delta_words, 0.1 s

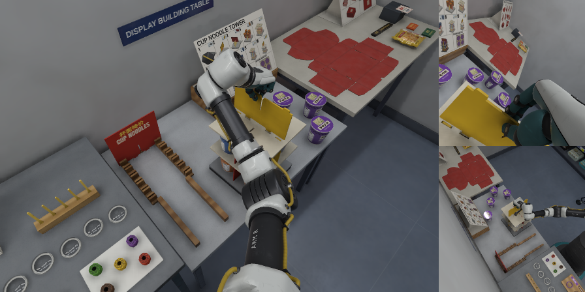R 115 568 619, 17 98 7, 68 -17 71, 0, tips 15 39 124, 23 53 125, 7 53 124, -10 43 56, -22 42 50. Base. Camera 975, 0 80 60, 100 0 0

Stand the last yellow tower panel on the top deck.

R down 3 away 1t501517493i499492496m499492496r500500500l500500500 B500500500
